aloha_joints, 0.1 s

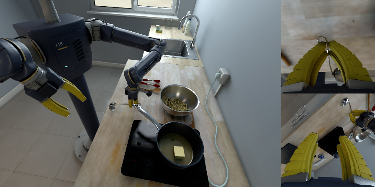R joints 98 65 -71 136 -105 98 -122, 421 -237 289, 22 35 -91, 21 90 39, 57. L joints 80 27 -93 115 -135 106 82, 483 68 35, 0 1 -100, 45 -89 0, 1. Camera 805 -385 675, -38 62 -69, 84 55 4
[1.403, 0.470, -1.616, 2.015, -2.349, 1.856, 1.427, 0.01, 1.710, 1.137, -1.244, 2.372, -1.836, 1.719, -2.123, 0.51]

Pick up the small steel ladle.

[1.470, 0.472, -1.578, 2.031, -2.285, 1.907, 1.410, 0.00, 1.710, 1.137, -1.244, 2.372, -1.836, 1.719, -2.123, 0.51]
